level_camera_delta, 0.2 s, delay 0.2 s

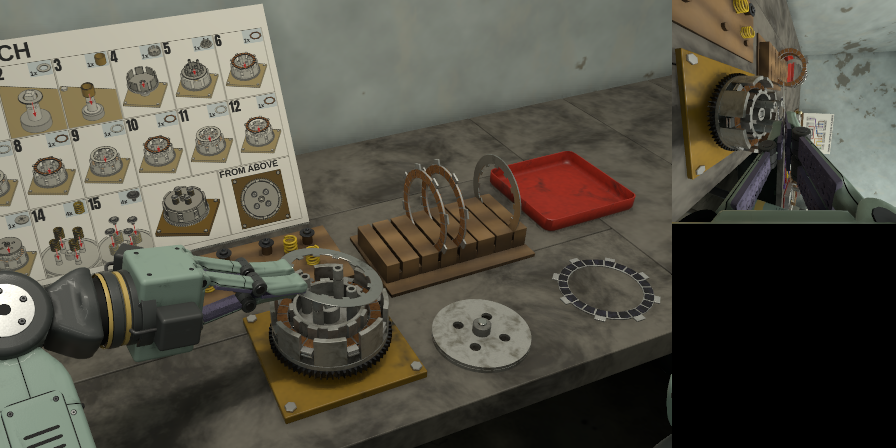R -64 419 506, 82 26 50, 23 -96 13, 1. Base. Camera 538, -1 57 82, 100 3 0

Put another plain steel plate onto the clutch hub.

R500511499500500500499 B500500500
